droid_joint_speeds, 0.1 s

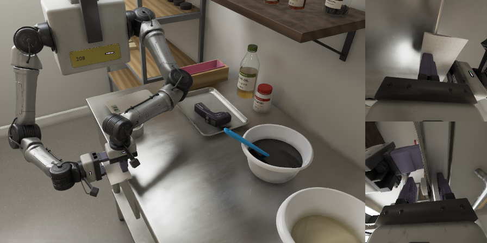R joints 19 20 -21 87 -69 72 -171, 495 -85 9, 0 100 -3, 0 -3 -100, 47. L joints 67 4 -79 74 65 -93 64, 543 -59 13, 0 0 -100, -5 -100 0, 0. Torso joints 365. Base. Camera 1327 -242 790, -71 38 -60, 46 89 1

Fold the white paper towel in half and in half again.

[0.00, 0.00, -0.02, -0.01, -0.03, -0.01, 0.00, 0.83, 0.00, 0.00, 0.00, 0.00, 0.00, 0.00, 0.00, 1.00, 0.000, 0.000, 0.000, 0.00]
